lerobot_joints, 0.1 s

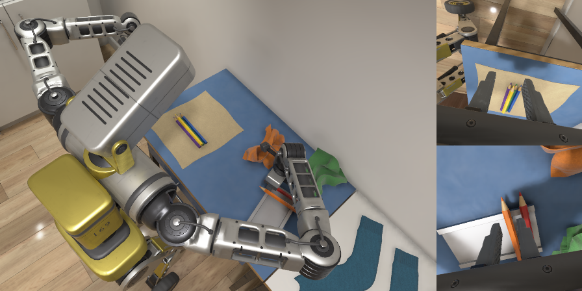R joints 100 62 -110 108 -89 78 -50, 417 -287 876, 0 1 -100, 100 9 0, 23. L joints 92 76 -94 105 -71 81 109, 393 312 923, -5 -34 -94, 99 -14 0, 39. Torso joints 370. Base. Camera -84 -361 1789, 45 28 -85, 67 -73 11
{"right_j1.pos": 100.3, "right_j2.pos": 61.8, "right_j3.pos": -110.2, "right_j4.pos": 108.3, "right_j5.pos": -88.6, "right_j6.pos": 77.6, "right_j7.pos": -49.8, "right_grip.pos": 21, "left_j1.pos": 92.3, "left_j2.pos": 76.0, "left_j3.pos": -93.5, "left_j4.pos": 105.2, "left_j5.pos": -71.0, "left_j6.pos": 81.5, "left_j7.pos": 109.4, "left_grip.pos": 35, "t1.pos": 370.0, "forward.pos": 0.0, "left.pos": 0.0, "turn_left.pos": 0.0}

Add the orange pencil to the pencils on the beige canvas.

{"right_j1.pos": 100.0, "right_j2.pos": 66.4, "right_j3.pos": -110.0, "right_j4.pos": 105.5, "right_j5.pos": -89.0, "right_j6.pos": 78.6, "right_j7.pos": -58.4, "right_grip.pos": 21, "left_j1.pos": 92.3, "left_j2.pos": 76.0, "left_j3.pos": -93.5, "left_j4.pos": 105.2, "left_j5.pos": -71.0, "left_j6.pos": 81.5, "left_j7.pos": 109.4, "left_grip.pos": 35, "t1.pos": 369.9, "forward.pos": -0.2, "left.pos": 0.0, "turn_left.pos": 0.0}
